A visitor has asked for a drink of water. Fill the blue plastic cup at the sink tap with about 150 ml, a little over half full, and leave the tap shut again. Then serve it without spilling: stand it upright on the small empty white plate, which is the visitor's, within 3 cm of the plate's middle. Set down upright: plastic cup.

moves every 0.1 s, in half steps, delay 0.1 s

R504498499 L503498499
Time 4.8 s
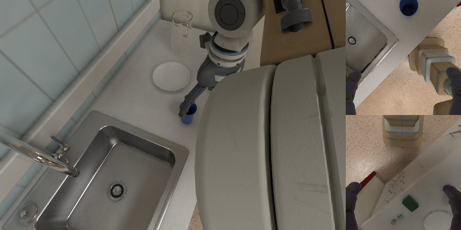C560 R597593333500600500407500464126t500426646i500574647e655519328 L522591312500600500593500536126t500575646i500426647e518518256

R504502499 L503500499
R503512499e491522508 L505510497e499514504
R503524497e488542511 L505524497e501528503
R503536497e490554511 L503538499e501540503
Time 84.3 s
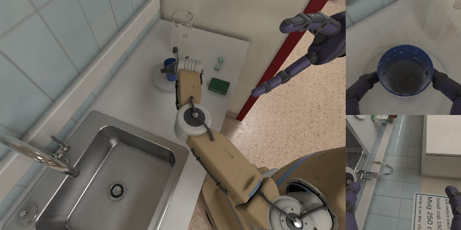C560 R540553305408515464486401495126t500426646i500574647e653567343 L497661410473566570593500536063t500543646i500463646e513609306

L503496497
hold
hold
hold
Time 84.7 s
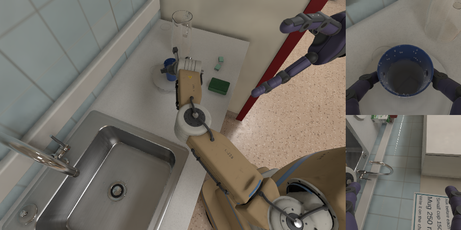C560 R540553305408515464486401495126t500426646i500574647e652567343 L497661410473566570593500537063t500543646i500463646e513609306

hold
hold
Lt500486499
Lt500493500i500510499
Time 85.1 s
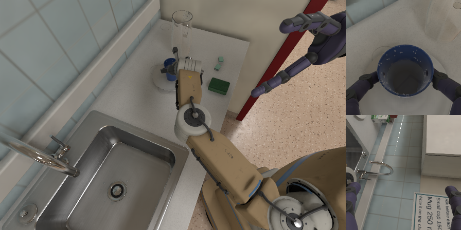C560 R540553305408515464486401495126t500426646i500574647e652567343 L497661410473566570593500537063t500543646i500463646e513609306

Lt500501500i500499500
Lt500502500i500498500
Lt500504500i500496500
Lt500511500i500486500
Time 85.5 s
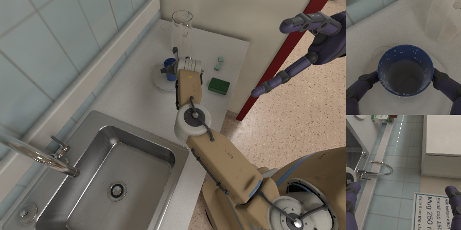C560 R540553305408515464486401495126t500426646i500574647e652567343 L497661410473566570593500536068t500545646i500461646e513609306

Lt500515500i500482500
Lt500508500i500486500
hold
hold
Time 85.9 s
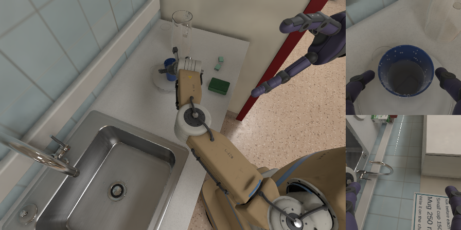C560 R540553305408515464486401495126t500426646i500574647e652567343 L497661410473566570593500537097t500558646i500445647e513609306

hold
hold
hold
hold
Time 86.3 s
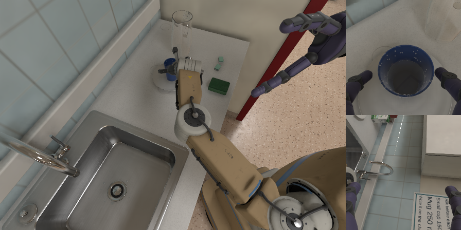C560 R540553305408515464486401495126t500426646i500574647e652567343 L497661410473566570593500537096t500557646i500444647e513609306

L504492493t500507500i500493500
L506488489t500515501i500482500
L510478482t500513501
L513470473t500508500
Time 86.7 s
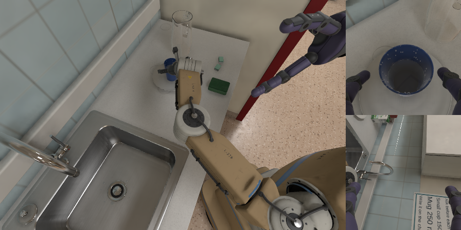C560 R540553305408515464486401495126t500426646i500574647e652567343 L497660409473566570593500536120t500568647i500432647e511608304

L517464463t500504499
L518462460t500503499
L521462456
L522462455497500501500
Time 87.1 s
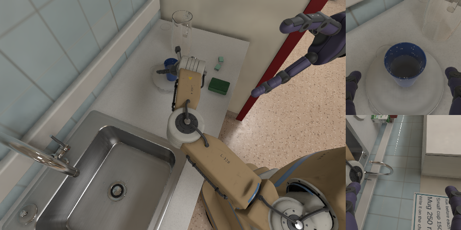C560 R540553305408515464486401495126t500426646i500574647e653567343 L500653403473565571593500537126t500574646i500426647e507605300

L520462452
L520464452
L519466449
L515466448
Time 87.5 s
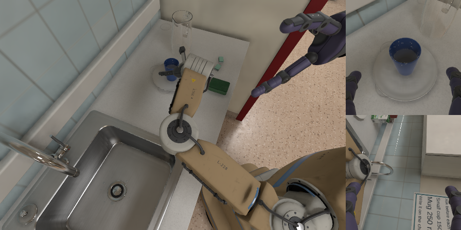C560 R540553305408515464486401495126t500426646i500574647e653567343 L504646393472565570593500536126t500575646i500426647e503601294

L515468448
L517470451
L517474455e492480478
L515476463e496472480
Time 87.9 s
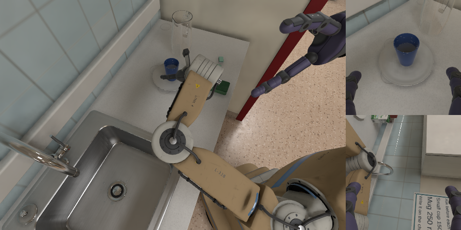C560 R540553305408515464486401495126t500426646i500574647e653567343 L506640382472565570593500536126t500575646i500426647e499598288

L509484473e499476485
L506490483e499484489
hold
L503496497
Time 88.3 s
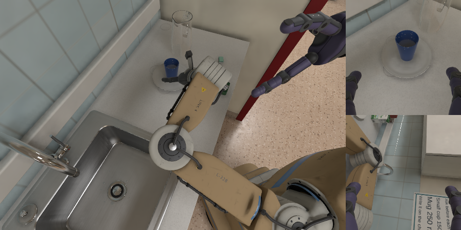C560 R540553305408515464486401495126t500426646i500574647e653567343 L508637377472566570593500536126t500575646i500426647e499593284

hold
hold
hold
hold
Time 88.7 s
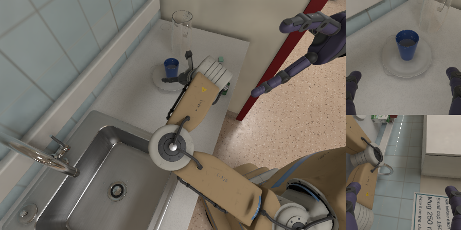C560 R540553305408515464486401495126t500426646i500574647e653567343 L508637377472566570593500537126t500575646i500426647e499592284

hold
hold
hold
hold
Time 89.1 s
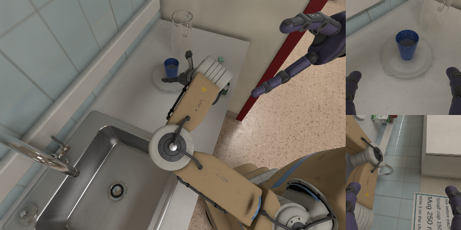C560 R540553305408515464486401495126t500426646i500574647e653567343 L508637377472566570593500537126t500575646i500426647e499592284

hold
hold
hold
hold
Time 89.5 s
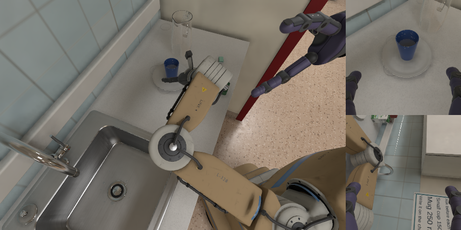C560 R540553305408515464486401495126t500426646i500574647e653567343 L508637377472566570593500537126t500575646i500426647e499592284

hold
hold
hold
hold
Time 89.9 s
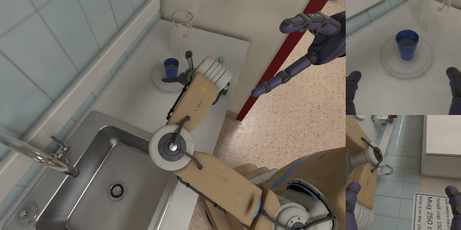C560 R540553305408515464486401495126t500426646i500574647e653567343 L508637377472566570593500537126t500575646i500426647e499592284

done
